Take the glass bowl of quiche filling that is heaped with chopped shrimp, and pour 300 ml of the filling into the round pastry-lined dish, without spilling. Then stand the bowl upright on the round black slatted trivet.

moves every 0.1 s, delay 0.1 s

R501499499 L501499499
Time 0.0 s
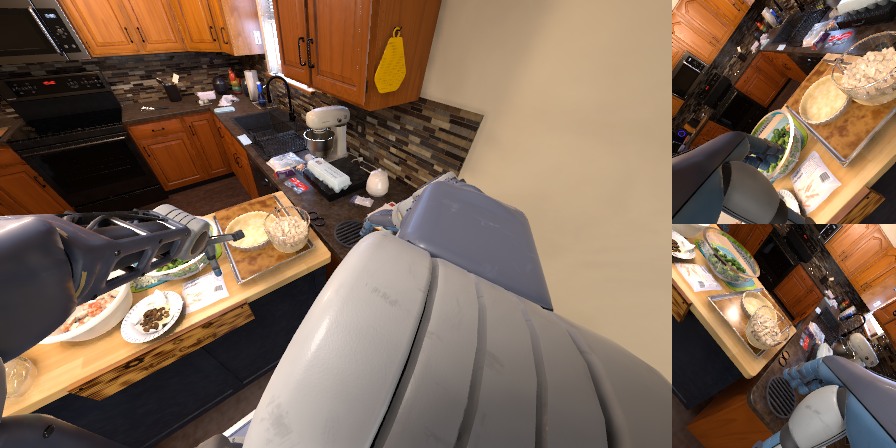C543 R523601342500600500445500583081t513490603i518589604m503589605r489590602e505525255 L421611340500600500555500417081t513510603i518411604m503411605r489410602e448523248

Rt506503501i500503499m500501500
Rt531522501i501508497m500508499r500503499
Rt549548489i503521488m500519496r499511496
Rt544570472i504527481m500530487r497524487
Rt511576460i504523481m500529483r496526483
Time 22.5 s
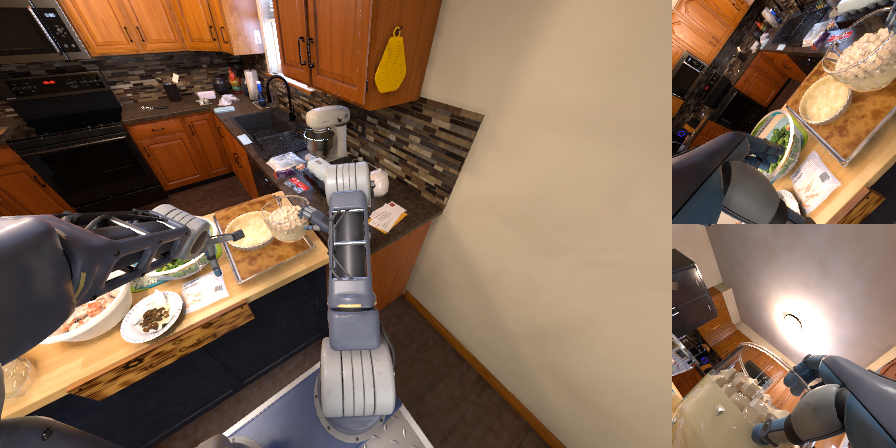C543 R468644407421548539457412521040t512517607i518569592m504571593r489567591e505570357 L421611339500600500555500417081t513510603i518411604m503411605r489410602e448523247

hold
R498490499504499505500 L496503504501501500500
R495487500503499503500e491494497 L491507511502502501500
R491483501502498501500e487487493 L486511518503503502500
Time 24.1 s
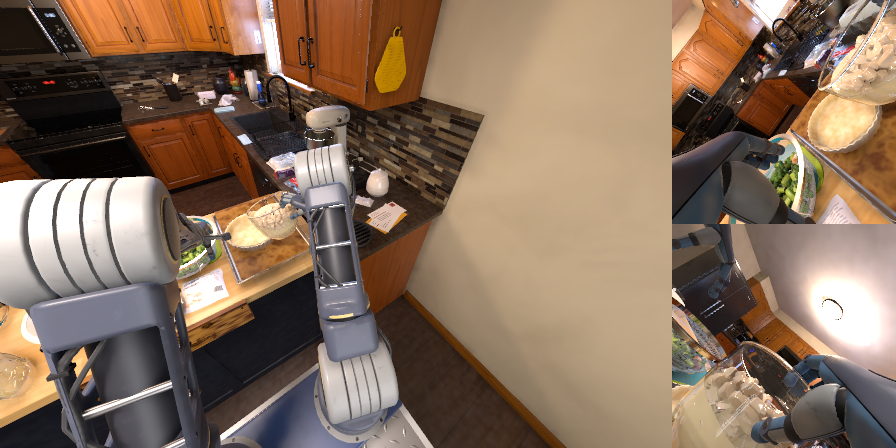C543 R454634411435572523432431524040t513518607i518569592m504571593r489568591e492556346 L401629369494599515540516410081t513510603i518411604m503411605r489410602e448534284

R485488503499496496500t498535489e492496495 L477518529505505503500e494529540
R487489503499496497500e493497496 L479516527505505502500e492528534
R490490503500497498500e495499497 L483514522504504502500e491525527
R492491502501498499500e496499498 L487511516503502502500e492520519
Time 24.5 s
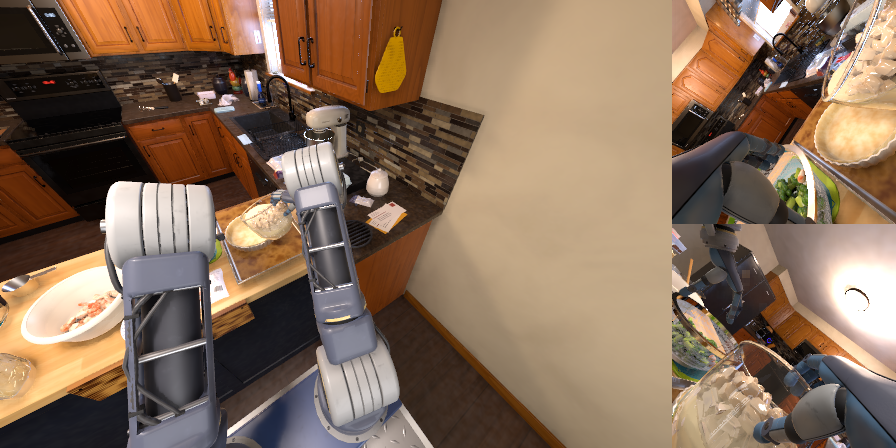C543 R447632412443581515423441524039t511519607i518570591m504571593r489569591e488554344 L391637382492597522533523408081t513510603i518411604m503411605r489410602e447546301

R496491500501499501500e499499499 L492506510502501501500e494513512
R499491499e501499500 L497502504501501500500e497507506
Re503500501 L500499500
Re503500501
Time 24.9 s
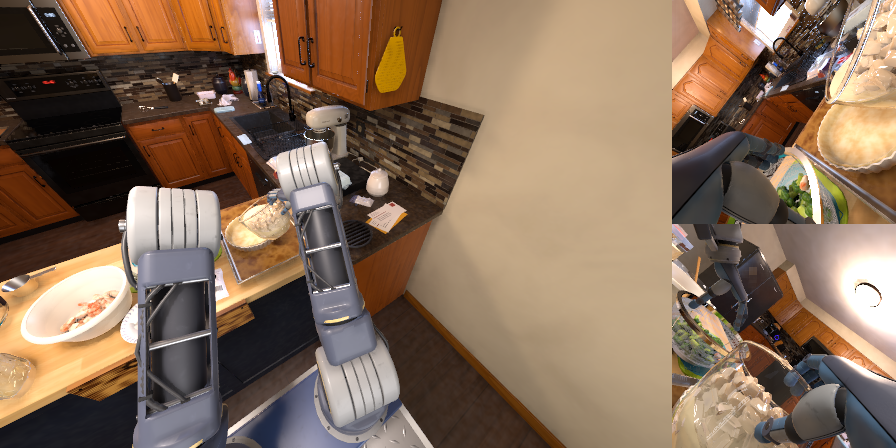C543 R445632413447584513420445524038t511519607i518570591m504571593r489569591e486554343 L388640386492597524531526408081t513510603i518411604m503411605r489410602e444551306

Re503500501
Re503500501
Re504500501
R501492498e504500501 L500498497
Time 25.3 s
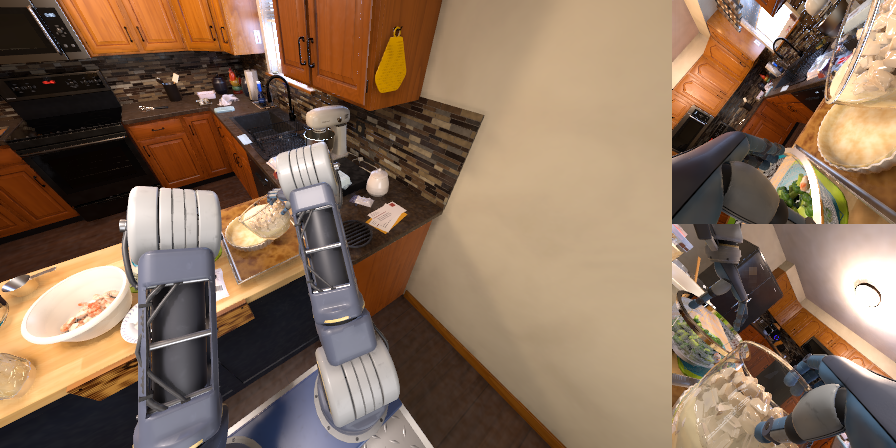C543 R445632413446583513420445524038t511519607i518570591m504571593r489569591e485554343 L388640386492597524531526408081t513510603i518411604m503411605r489410602e444551306

Re503499500 L500497497
Re503499500
Re503500501
Re503500501
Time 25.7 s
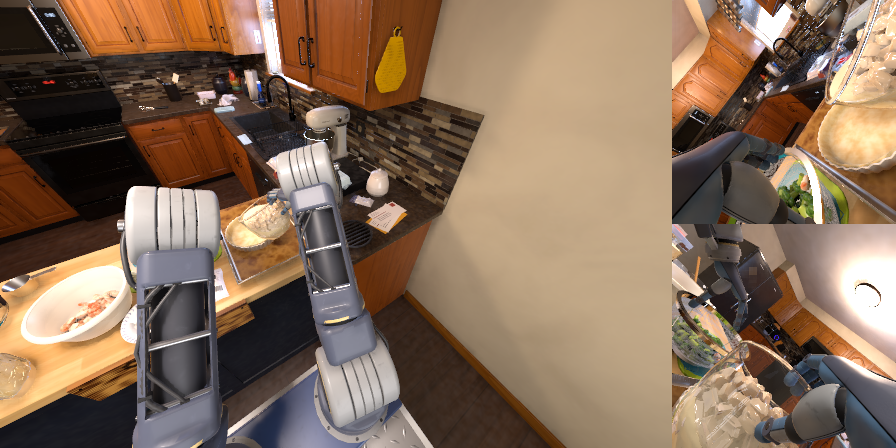C543 R445632413446583513420445524038t511520607i518570591m504571593r489569591e486554343 L388640386492597524531526408081t513510603i518411604m503411605r489410602e444551306

Re503500501
Re504500501
hold
hold
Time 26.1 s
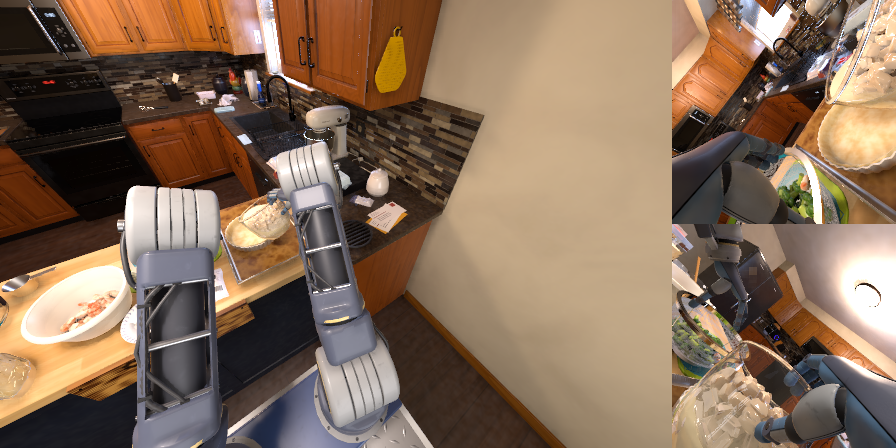C543 R445632413446583513420445524038t511520607i518570591m504571593r489569591e486554343 L388640386492597524531526408081t513510603i518411604m503411605r489410602e444551306

hold
hold
hold
hold
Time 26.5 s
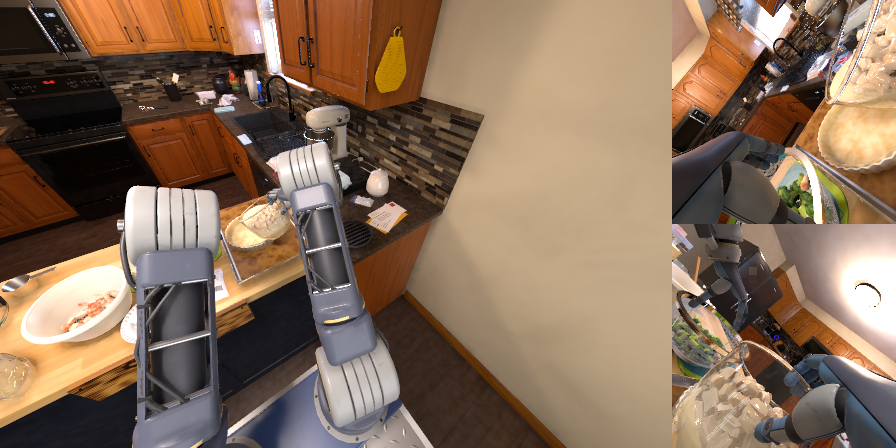C543 R445632413446583513420445524038t511520607i518570591m504571593r489569591e486554343 L388639386492597524531526408081t513510603i518411604m503411605r489410602e444551306

hold
hold
hold
hold
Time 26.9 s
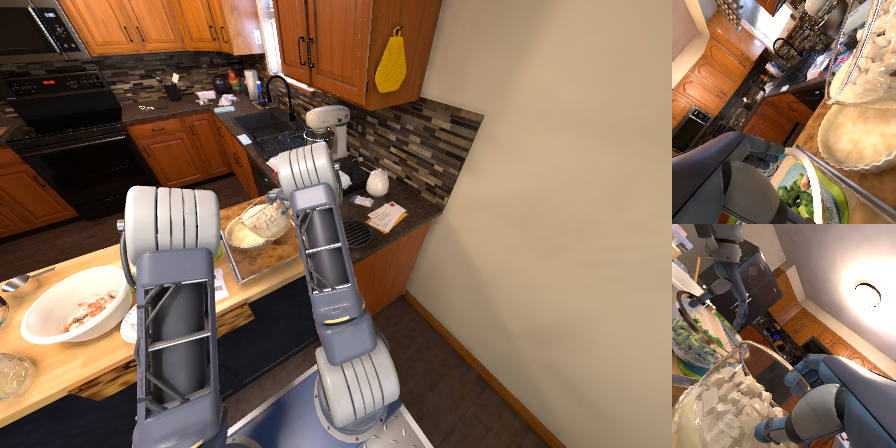C543 R445632413446583513420445524038t511520607i518570591m504571593r489569591e486554343 L388639386492597524531526408081t513510603i518411604m503411605r489410602e444551306

hold
hold
hold
hold
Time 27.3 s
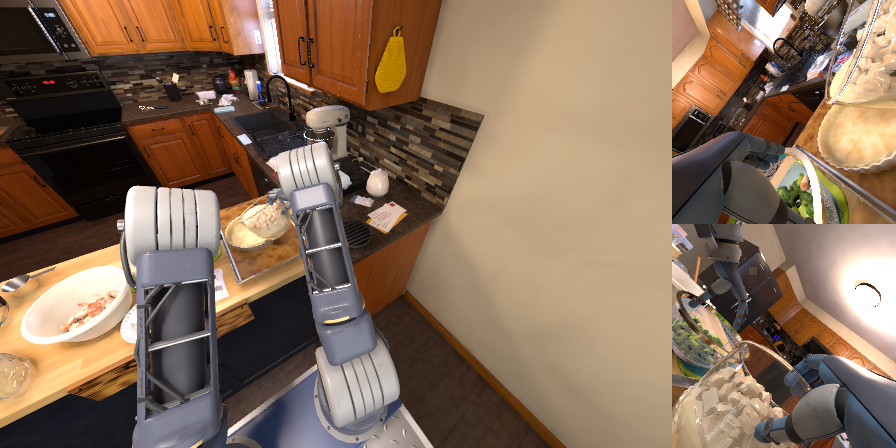C543 R445632413446583513420445524038t511520607i518570591m504571593r489569591e486554343 L388639386492597524531526408081t513510603i518411604m503411605r489410602e444551306

R500491501502500504500
R499490503501500502500
R498490504501500501500
R498491505501500501500
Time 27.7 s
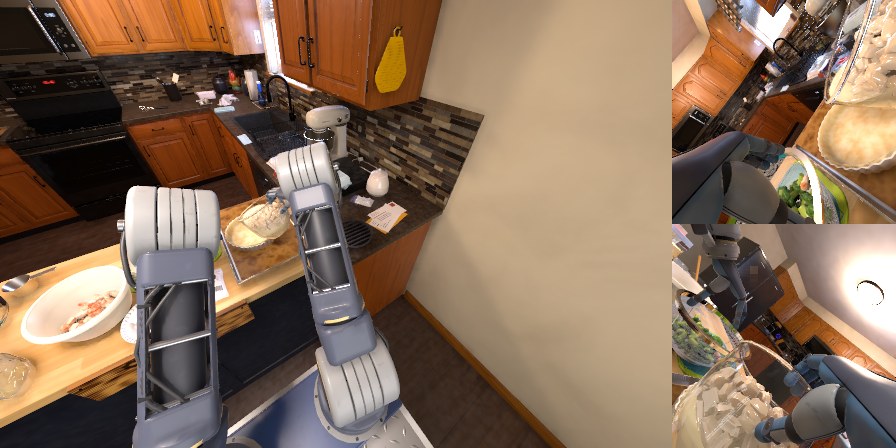C543 R445631414448585512419447525038t511520607i518570591m504571593r489569591e485554343 L388639386492597524531526408081t513510603i518411604m503411605r489410602e444551306

R498491505501500501500
R498490504501500501500
R499490502501500502500
R500491500501500502500
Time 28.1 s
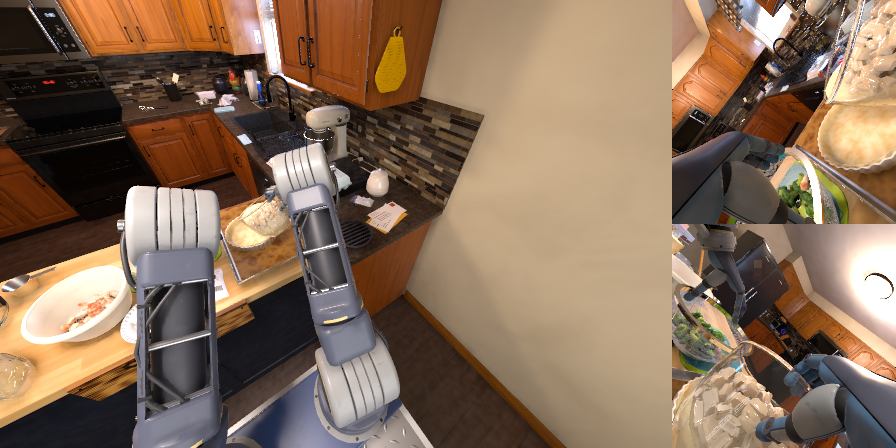C543 R443631417452587511417451526037t510521607i518570591m504571593r488569591e484555343 L388639386492597524531526408081t513510603i518411604m503411605r489410602e444551306

R500491499500500501500
R499491499500500501500
R500491499501500502500
R500491499501500502500
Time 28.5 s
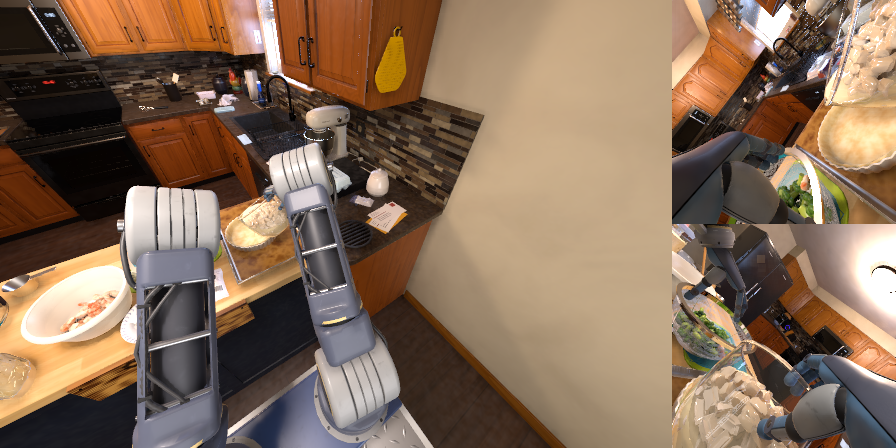C543 R443631417456589508415455527035t510523607i518570591m504571593r488569591e483554342 L388639386492597524531526408081t513510603i518411604m503411605r489410602e444551306

R500491499501500502500
R499491499501500502500
R500491499501500502500
R500491499501500502500
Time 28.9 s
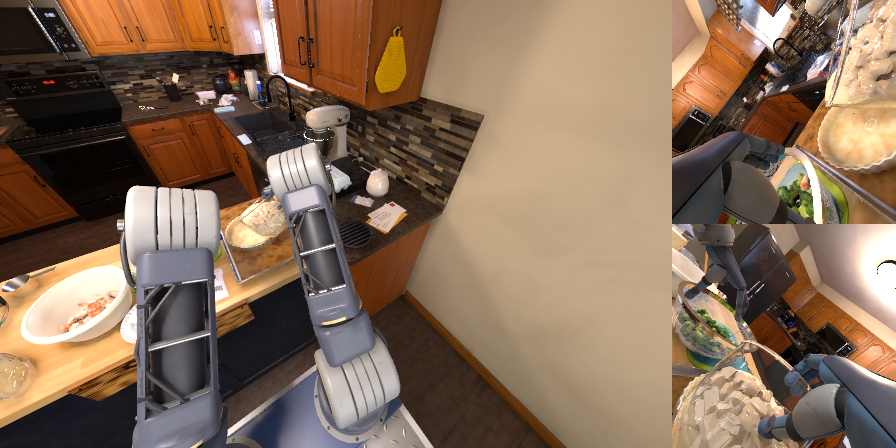C543 R442630417458591507413458528034t510524607i518571591m504571593r488569591e482554342 L388639386492597524531526408081t513510603i518411604m503411605r489410602e444551306

R500491500501500502500
R500491500501500502500
R500491499
R500491499502500502500
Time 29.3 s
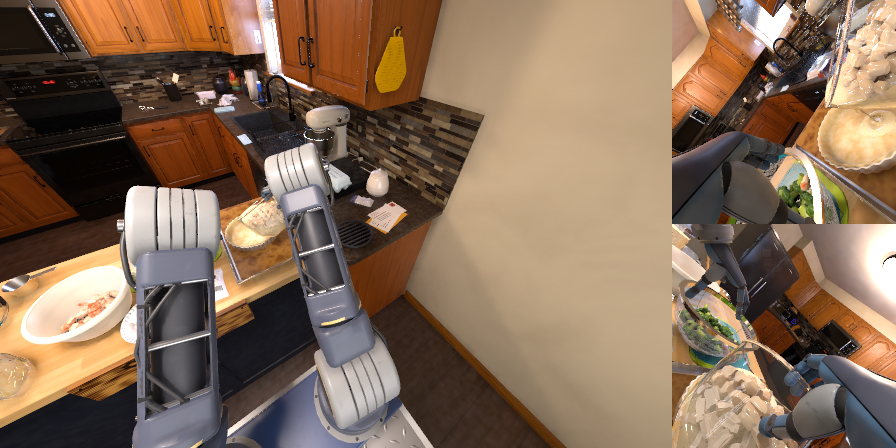C543 R442630418461592506412461528033t510525606i518571591m504571593r488569591e481554342 L388639386492597524531526408081t513510603i518411604m503411605r489410602e444551306

R500491499
R500492499501500503500
R500492499501500503500
hold
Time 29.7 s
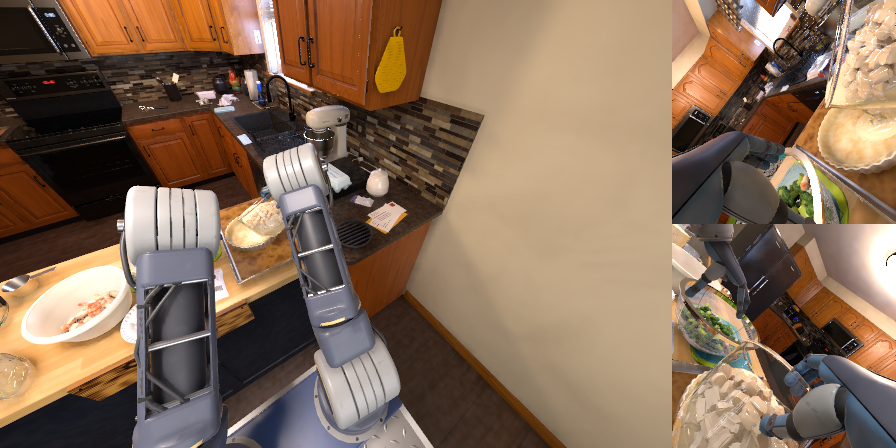C543 R441630418463593505412463529032t510526606i518571591m504571593r488569591e480554341 L388639386492597524531526408081t513510603i518411604m503411605r489410602e444551306

hold
hold
hold
hold
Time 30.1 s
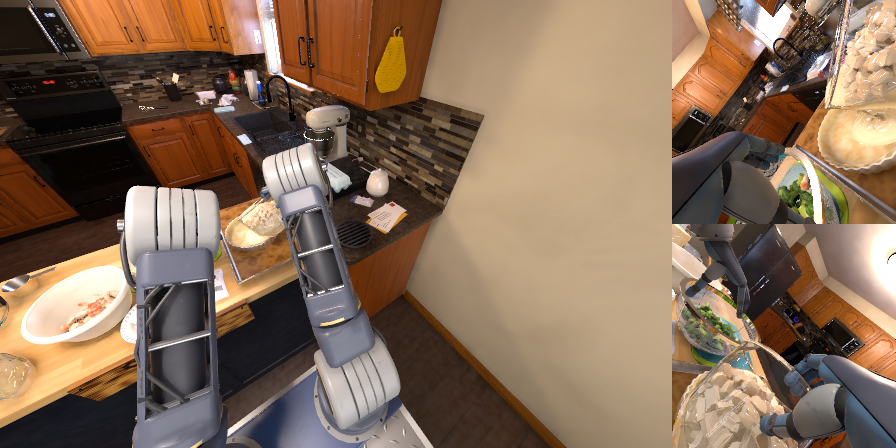C543 R441630418463593505412463528032t510526606i518571591m504571593r488569591e480554341 L388639386492597524531526408081t513510603i518411604m503411605r489410602e444551306

hold
hold
hold
hold
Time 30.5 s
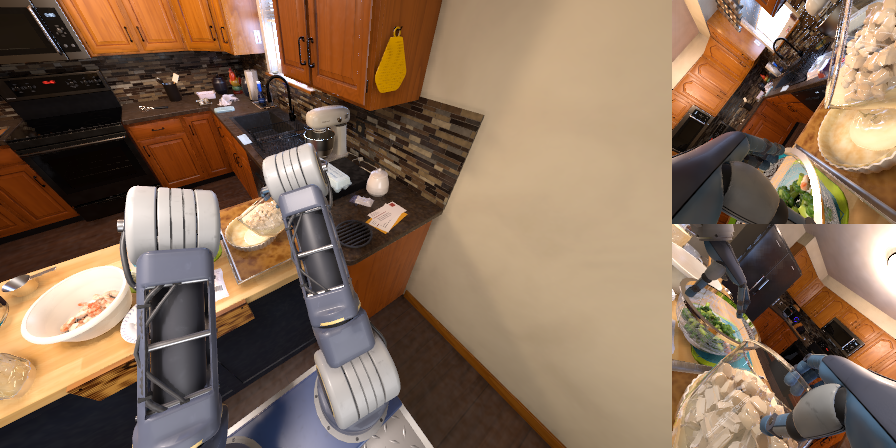C543 R441630418463593505412463528032t510527606i518571591m504571593r488569591e480554341 L388639386492597524531526408081t513510603i518411604m503411605r489410602e444551306

hold
hold
hold
hold
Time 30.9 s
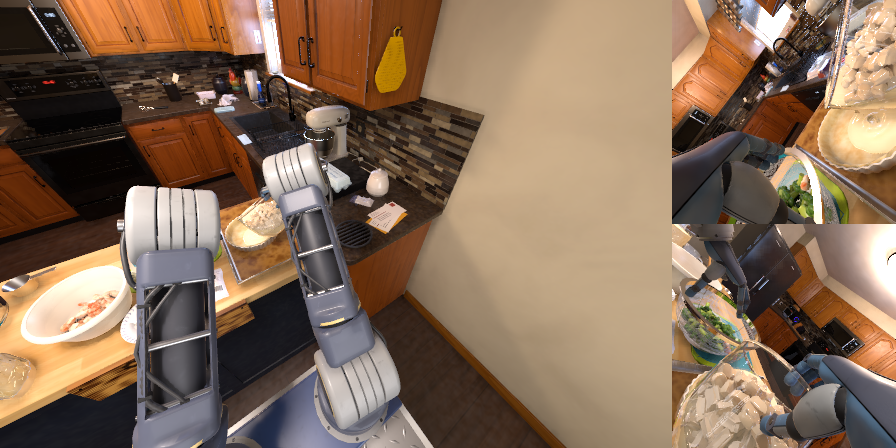C543 R441630418463593505412463528032t510527606i518571591m504571593r488569591e480554341 L388639386492597524531526408081t513510603i518411604m503411605r489410602e444551306

hold
hold
hold
hold
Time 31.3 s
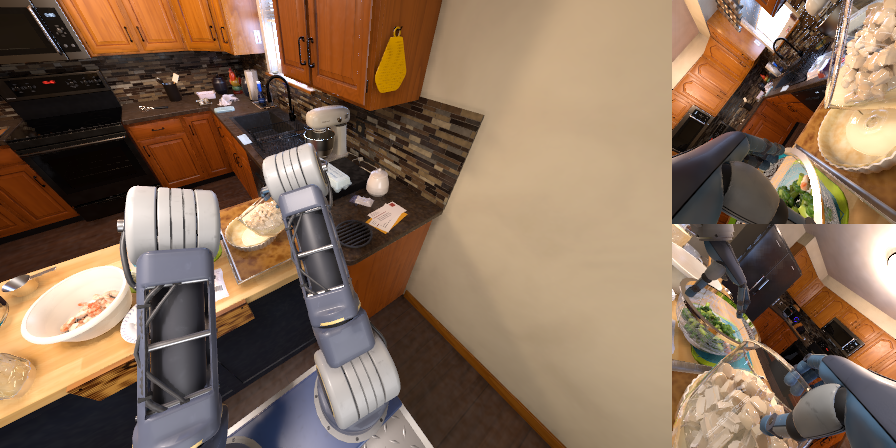C543 R441630418463593505412463528032t510527606i518571591m504571593r488569591e480554341 L388639386492597524531526408081t513510603i518411604m503411605r489410602e444551306

hold
hold
hold
hold
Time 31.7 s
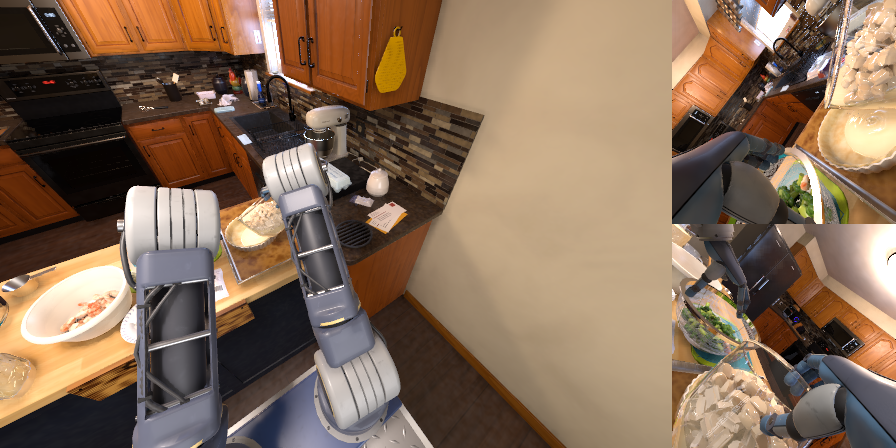C543 R441630418463593505412463528032t510527606i518571591m504571593r488569591e480554341 L388639386492597524531526408081t513510603i518411604m503411605r489410602e444551306

hold
hold
hold
hold
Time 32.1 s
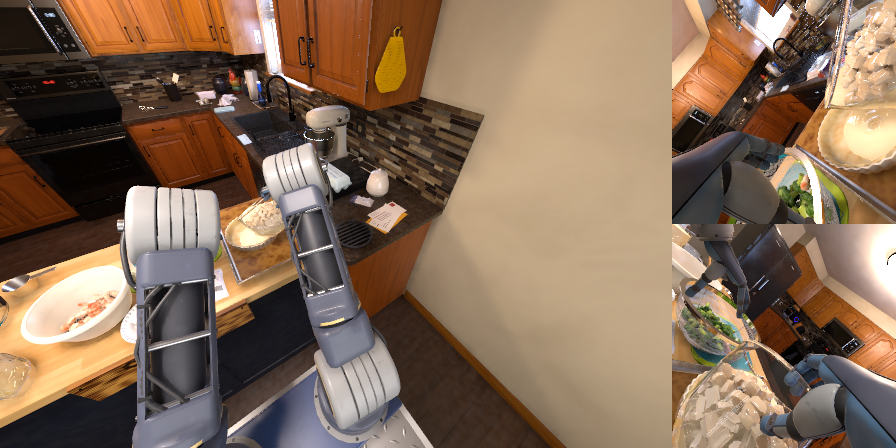C543 R441630418463593505412463528032t510527606i518571591m504571593r488569591e480554341 L388639386492597524531526408081t513510603i518411604m503411605r489410602e444551306

hold
hold
hold
hold
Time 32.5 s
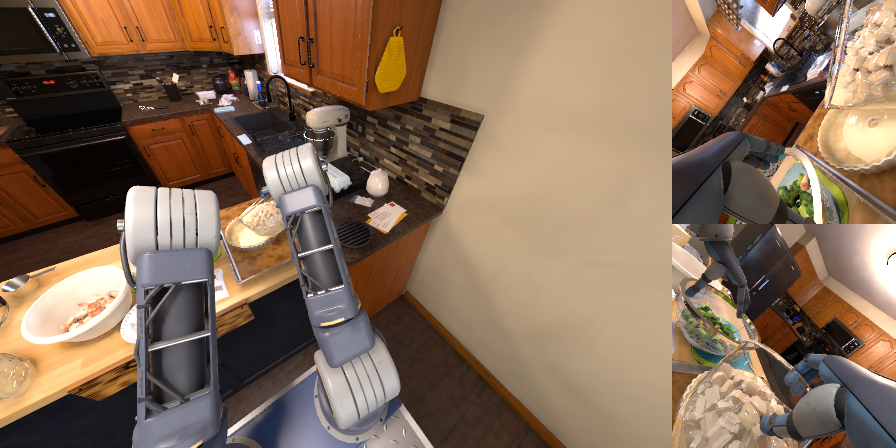C543 R441630418463593505412463528032t510527606i518571591m504571593r488569591e480554341 L388639386492597524531526408081t513510603i518411604m503411605r489410602e444551306

hold
hold
hold
hold
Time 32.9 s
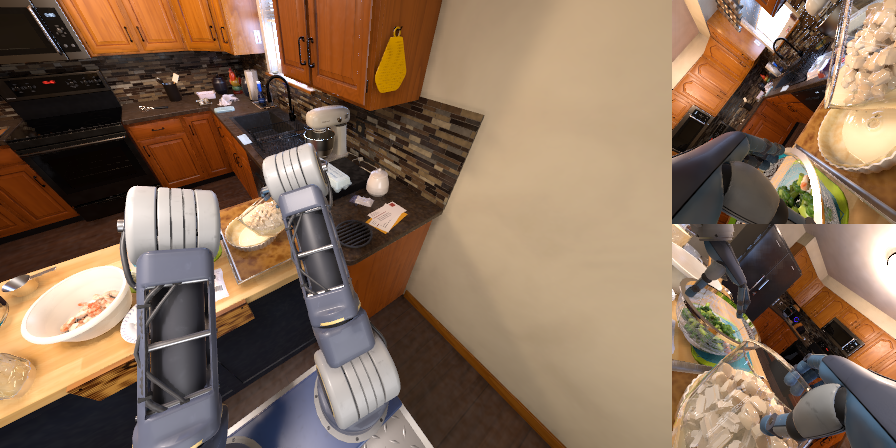C543 R441630418463593505412463528032t510527606i518571591m504571593r488569591e480554341 L388639386492597524531526408081t513510603i518411604m503411605r489410602e444551306

hold
hold
hold
hold
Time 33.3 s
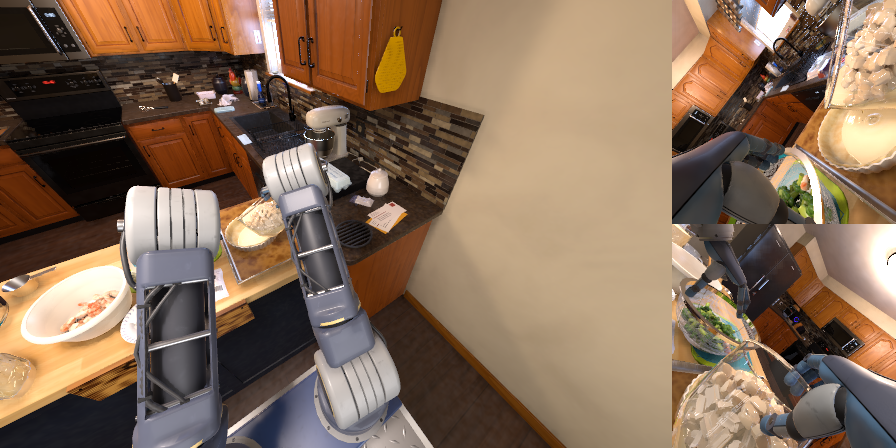C543 R441630418463593505412463528032t510527606i518571591m504571593r488569591e480554341 L388639386492597524531526408081t513510603i518411604m503411605r489410602e444551306

hold
hold
hold
hold
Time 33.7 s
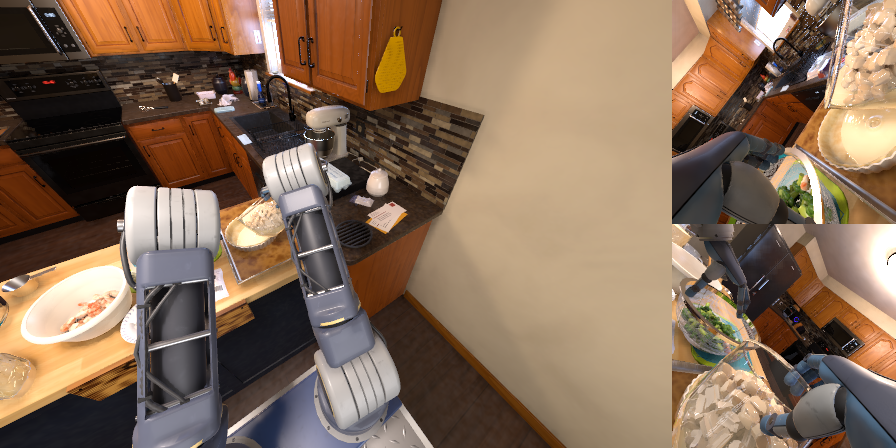C543 R441630418463593505412463528032t510527606i518571591m504571593r488569591e480554341 L388639386492597524531526408081t513510603i518411604m503411605r489410602e444551306

hold
hold
hold
hold
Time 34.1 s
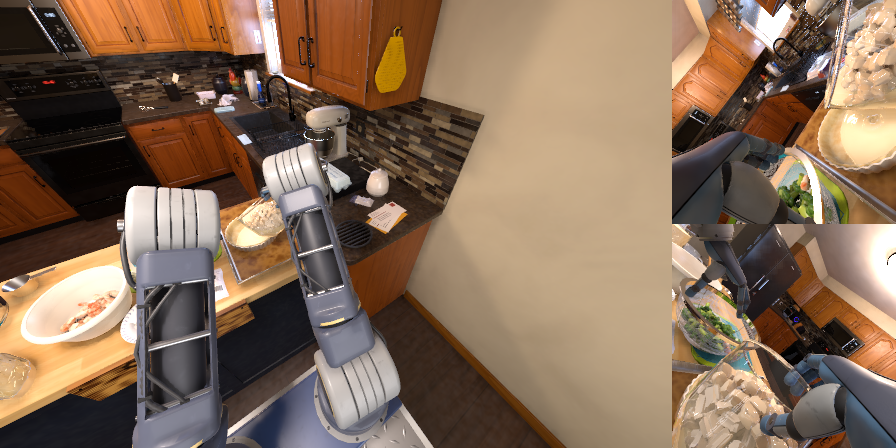C543 R441630418463593505412463528032t510527606i518571591m504571593r488569591e480554341 L388639386492597524531526408081t513510603i518411604m503411605r489410602e444551306

hold
hold
hold
hold
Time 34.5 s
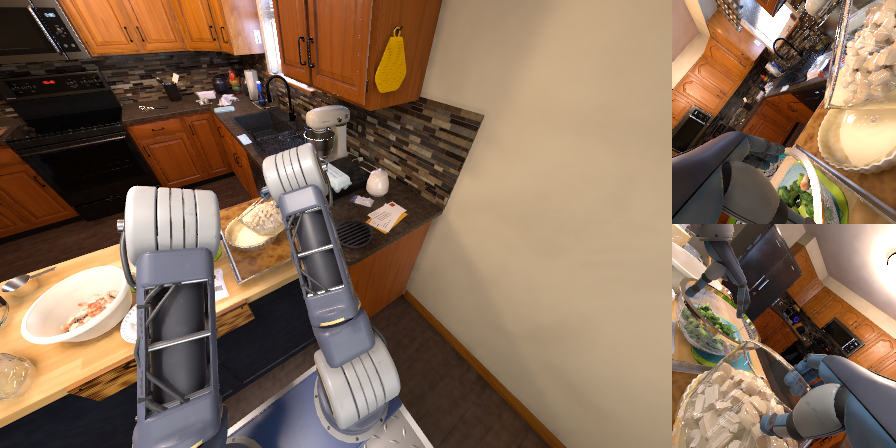C543 R441630418463593505412463528032t510527606i518571591m504571593r488569591e480554341 L388639386492597524531526408081t513510603i518411604m503411605r489410602e444551306

hold
hold
hold
hold
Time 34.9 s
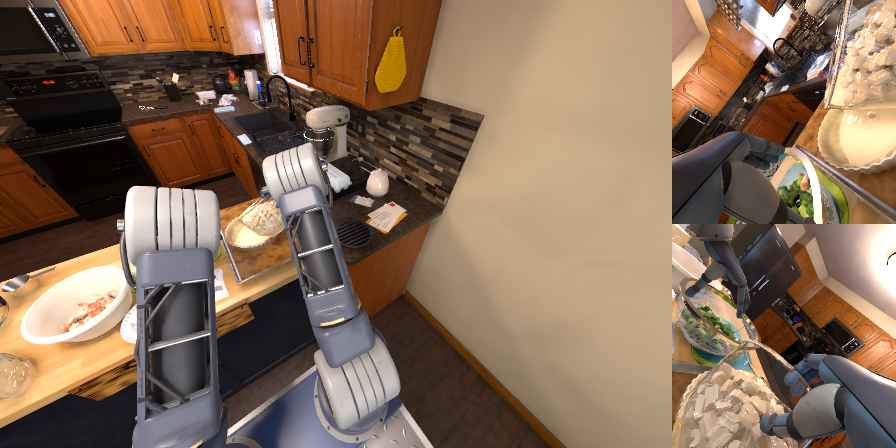C543 R441630418463593505412463528032t510527606i518571591m504571593r488569591e480554341 L388639386492597524531526408081t513510603i518411604m503411605r489410602e444551306

hold
hold
hold
hold
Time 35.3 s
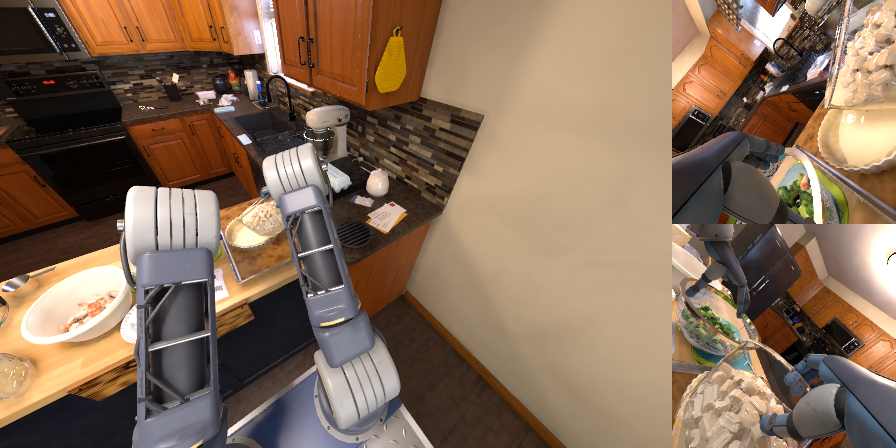C543 R441630418463593505412463528032t510527606i518571591m504571593r488569591e480554341 L388639386492597524531526408081t513510603i518411604m503411605r489410602e444551306

hold
hold
hold
hold
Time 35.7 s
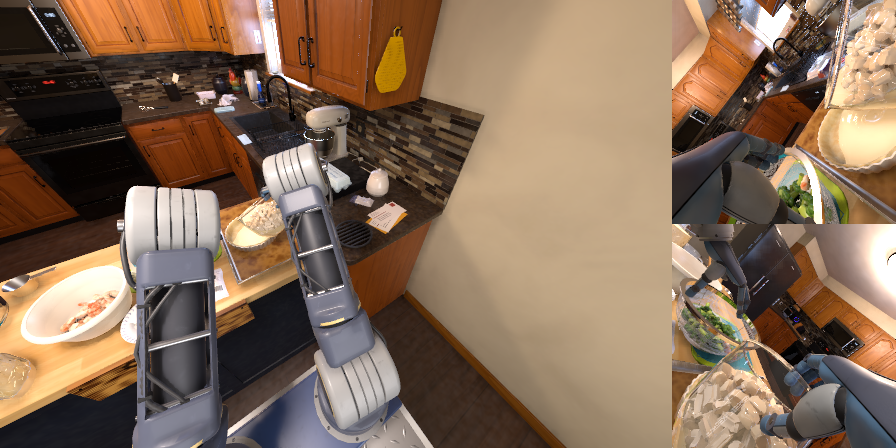C543 R441630418463593505412463528032t510527606i518571591m504571593r488569591e480554341 L388639386492597524531526408081t513510603i518411604m503411605r489410602e444551306

hold
hold
hold
hold
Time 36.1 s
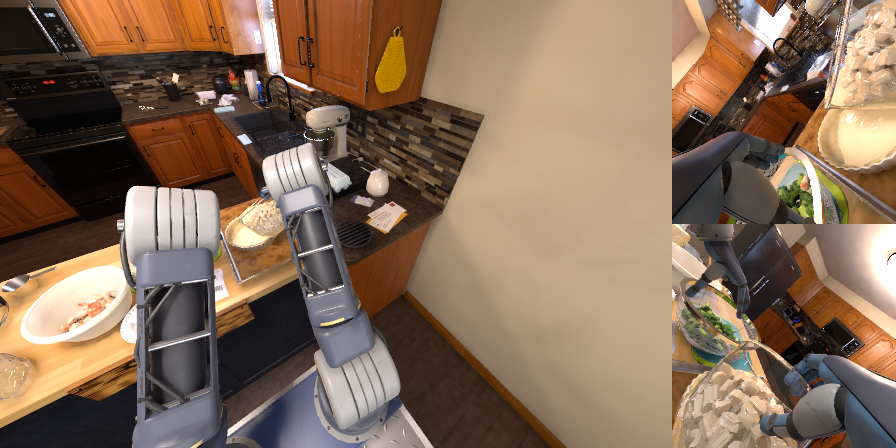C543 R441630418463593505412463528032t510527606i518571591m504571593r488569591e480554341 L388639386492597524531526408081t513510603i518411604m503411605r489410602e444551306

hold
hold
hold
hold
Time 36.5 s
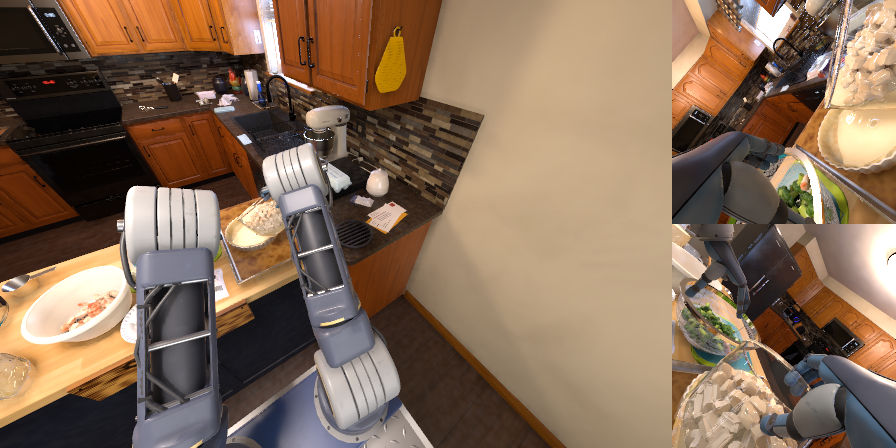C543 R441630418463593505412463528032t510527606i518571591m504571593r488569591e480554341 L388639386492597524531526408081t513510603i518411604m503411605r489410602e444551306

hold
hold
hold
hold
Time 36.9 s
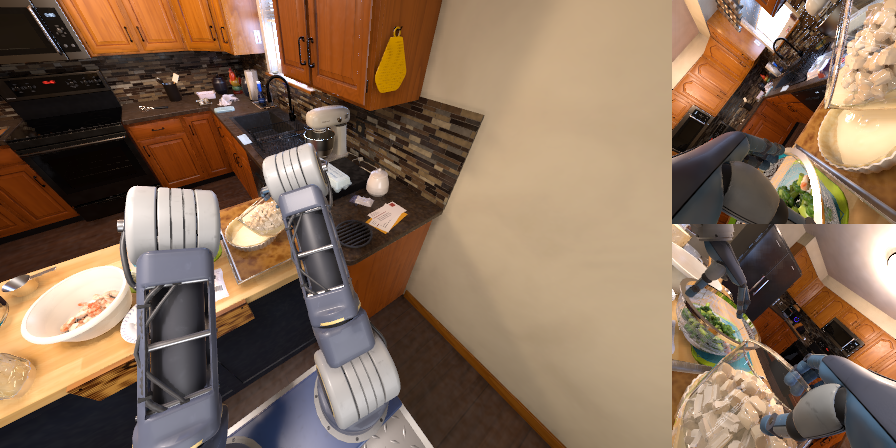C543 R441630418463593505412463528032t510527606i518571591m504571593r488570591e480554341 L388639386492597524531526408081t513510603i518411604m503411605r489410602e444551306

hold
R500491499501500503500
R500491499501500502500
R499491499501500501500
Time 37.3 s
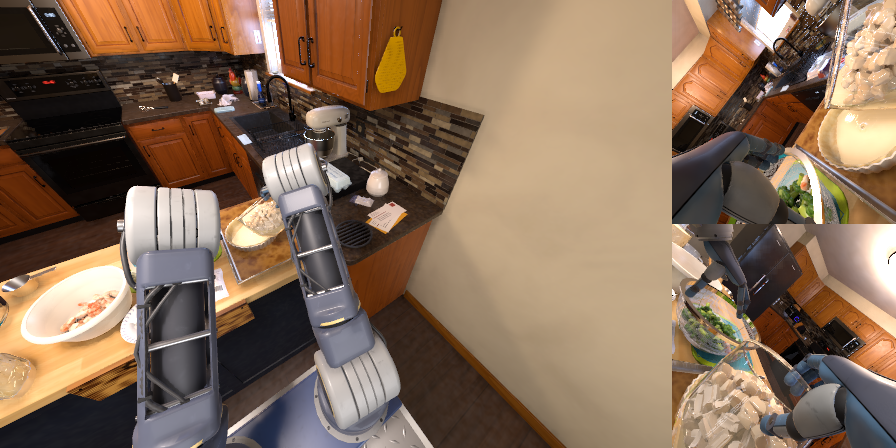C543 R441630418464593505411464529032t510527606i518571591m504571593r488569591e480554341 L388639386492597524531526408081t513510603i518411604m503411605r489410602e444551306

R499491500501500501500
R499491500501500502500
R500491500501500502500
R499491500501500501500
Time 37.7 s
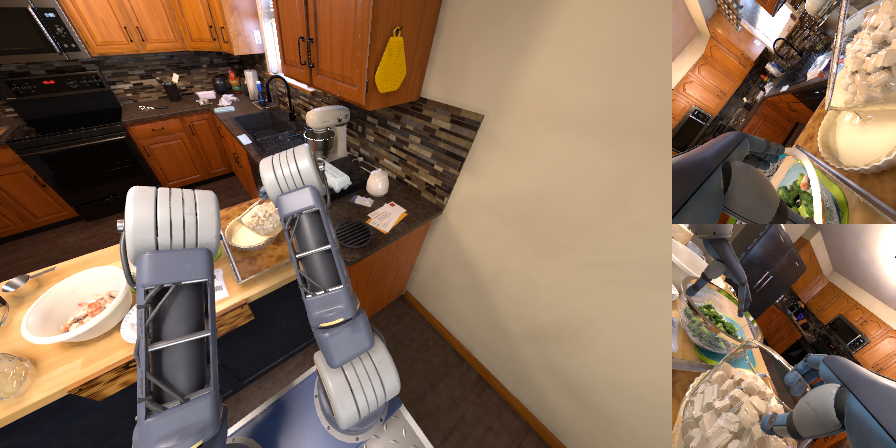C543 R440629418467594503410467529031t510528606i518571591m504571593r489570591e479554341 L388639386492597524531526408081t513510603i518411604m503411605r489410602e444551306

Rt505524491
R500492499501500502500t507524491
R500492499
Rt507522492
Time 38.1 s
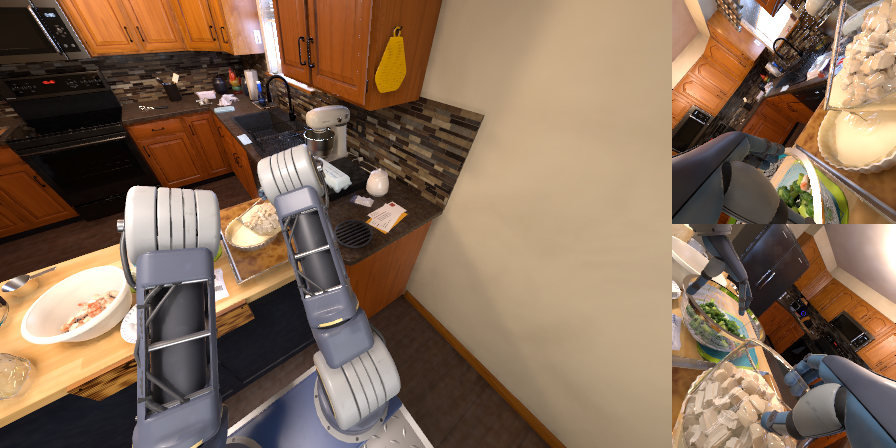C543 R440629418469595502409470529028t512530605i518571591m504571593r489569591e478555341 L388639386492597524531526408081t513510603i518411604m503411605r489410602e444551306

hold
Rt503520492
hold
hold
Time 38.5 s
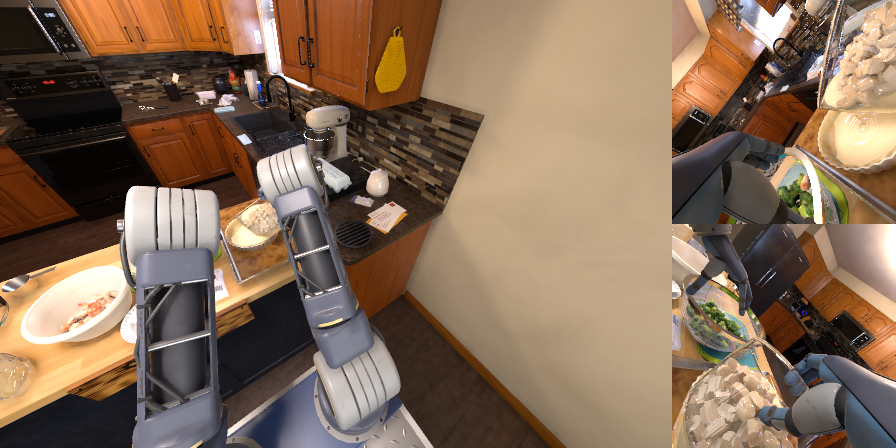C543 R439629418469595502409470529027t516532605i518572592m504571593r489568591e478555341 L388639386492597524531526408081t513510603i518411604m503411605r489410602e444551306

hold
hold
hold
hold
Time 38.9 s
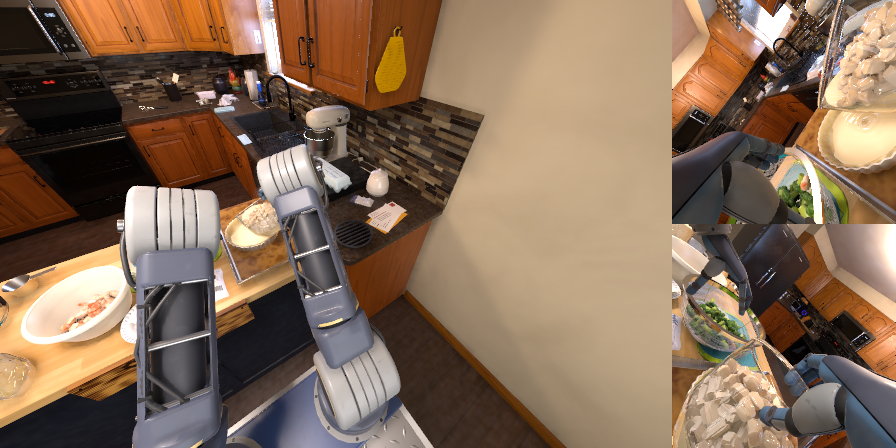C543 R439629418470595502409470529027t516532605i518572592m504571593r489568591e478555341 L388639386492597524531526408081t513510603i518411604m503411605r489410602e444551306

hold
hold
hold
hold
